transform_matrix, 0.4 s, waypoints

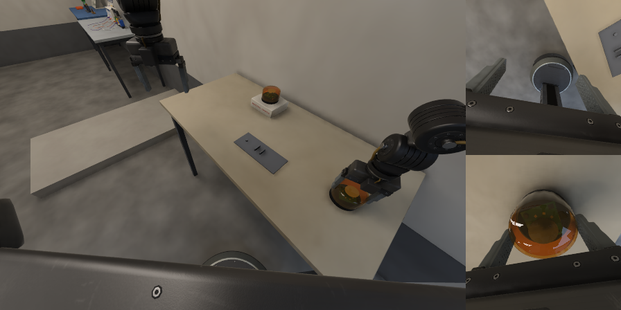R 386 -376 52, 0 0 -100, -47 -88 0, 94. L 572 240 297, 0 0 -100, 0 -100 0, 110. Camera 126 5 535, 63 4 -78, 7 -100 0
right matrix: 0.882 -0.471 0.001 0.386 -0.471 -0.882 0.002 -0.376 0.000 -0.002 -1.000 0.052; gripper: 0.094
left matrix: 1.000 0.000 0.000 0.572 0.000 -1.000 0.000 0.240 0.000 0.000 -1.000 0.297; gripper: 0.110

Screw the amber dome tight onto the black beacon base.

right matrix: 0.820 -0.572 0.001 0.386 -0.572 -0.820 0.001 -0.376 0.001 -0.001 -1.000 0.045; gripper: 0.085
left matrix: 1.000 0.001 0.000 0.572 0.001 -1.000 0.000 0.240 0.000 0.000 -1.000 0.297
